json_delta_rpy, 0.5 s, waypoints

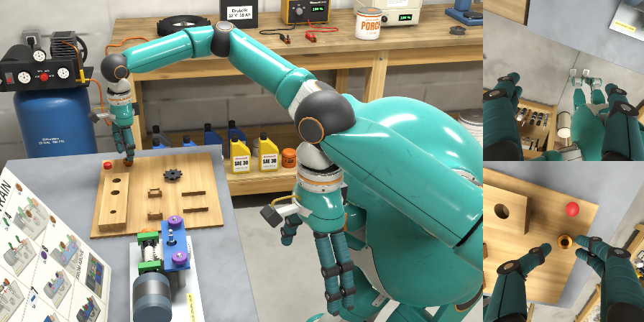R 499 -494 53, 0 0 -100, 5 -100 0, 37, tips 0 -27 146, 12 26 146, -12 26 147. L 394 266 229, 0 0 -100, 0 -100 0, 126, tips 0 75 145, 12 -74 147, -12 -74 147. Base. Camera 716 741 742, -35 -79 -51, -91 41 -1

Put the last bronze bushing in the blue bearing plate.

{"right": {"position": {"x": 0.3, "y": -0.8, "z": -21.7}, "thumb": {"thumb_x": 0.0, "thumb_y": 0.5, "thumb_z": 0.2}, "index": {"index_x": 0.0, "index_y": -0.3, "index_z": 0.4}, "middle": {"middle_x": 0.0, "middle_y": 0.3, "middle_z": 0.1}}, "left": {"position": {"x": 0.1, "y": 0.0, "z": -0.1}}}
